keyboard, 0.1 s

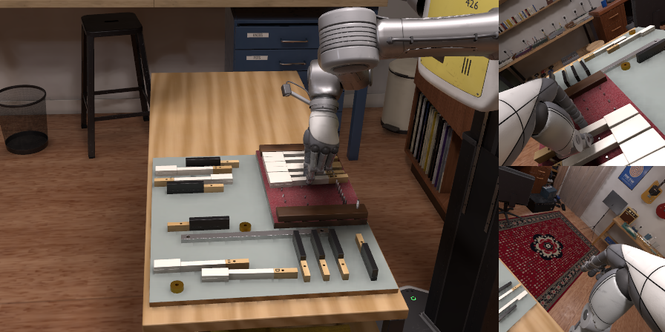R -98 307 1445, 0 100 0, -93 0 -37, 104, tips 9 -10 133, 25 112 135, 7 113 135, -11 113 131. L 158 758 1248, -15 99 -8, -13 6 99, 2, tips 16 -38 134, 17 -64 136, 7 -48 67, -11 -47 60. Camera 810, 2 51 86, 100 -3 0

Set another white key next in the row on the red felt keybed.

L> thumb 0 1 0
